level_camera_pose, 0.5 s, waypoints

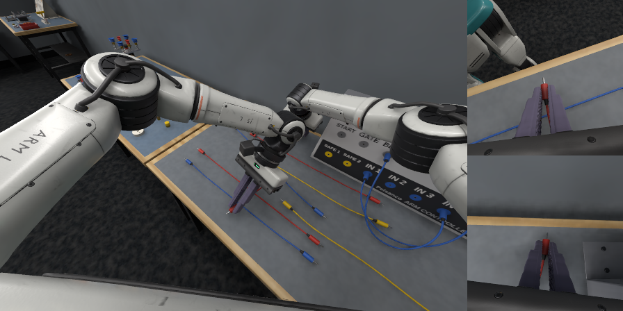R 302 478 542, 41 84 36, 66 0 -75, 12. L 6 455 199, -43 84 -33, -60 0 80, 11. Base. Head 6 49. Camera 507, 0 76 65, 100 0 0
R576620386541584536566500425012 L501614300457584467440500580011 B500500500 E500500

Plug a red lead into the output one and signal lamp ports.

R569613381541584536566500425000 L495608306448584486474501597000
